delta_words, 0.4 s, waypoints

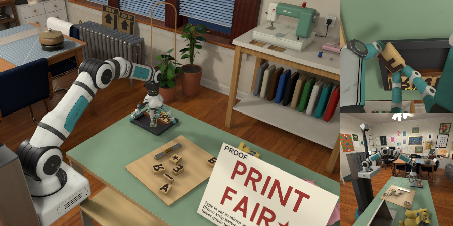R -69 964 1382, 1 100 0, 10 0 100, 38, tips 0 -45 149, 112 -36 129, 9 15 147, -10 15 148, -110 -35 130. Base. Camera 1044, 1 56 83, 100 -1 0

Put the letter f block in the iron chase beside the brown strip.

R right 28 down 18 away 24 tipaway 1 cw 33 close 14t500520494i500500500m495487493r505486493l498499498 B500500500
